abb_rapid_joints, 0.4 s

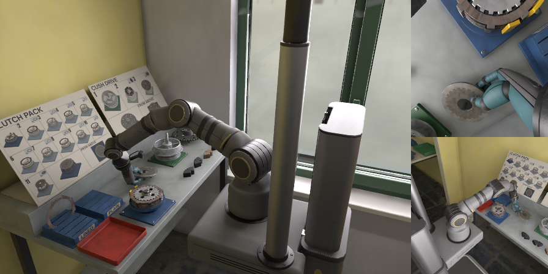R joints 17 65 26 66 -59 62 -67, 570 -135 38, 8 -89 -45, -4 45 -89, 4, tips 12 30 103, 20 46 105, 4 48 104. Torso joints 568. Base. Camera -181 780 744, 40 -81 -42, -90 -43 -2
MoveAbsJ [17.0,65.4,26.5,65.8,-59.1,62.2,-66.7], vmax, fine, tool0;
g_MoveTo 4.2;
Set_thumb [11.9,29.9,103.3];
Set_index [19.8,45.6,104.5];
Set_middle [4.1,47.9,104.0];
Set_torso [568.3];
Set_base [0.0,0.0,0.0];

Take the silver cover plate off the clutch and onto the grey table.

MoveAbsJ [20.8,65.7,31.6,65.2,-53.8,62.0,-71.8], vmax, fine, tool0;
g_MoveTo 22.3;
Set_thumb [12.9,22.8,104.2];
Set_index [20.1,60.4,104.5];
Set_middle [5.1,56.0,105.2];
